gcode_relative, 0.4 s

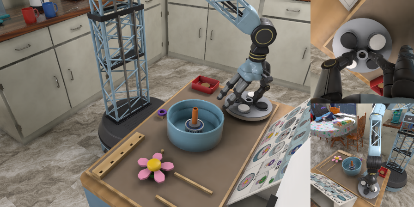R 829 -80 64, 0 0 -100, -58 -81 0, 30, tips 0 -28 176, 30 112 167, 0 26 178, -30 113 166. Camera 1179 -950 666, -59 57 -58, 71 70 -4

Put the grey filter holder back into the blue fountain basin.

G91 G1 X-0.5 Y-0.8 Z3.9 A0.0 B0.0 C0.0 S15.3
M100 (ring) 0.0 1.2 -1.5
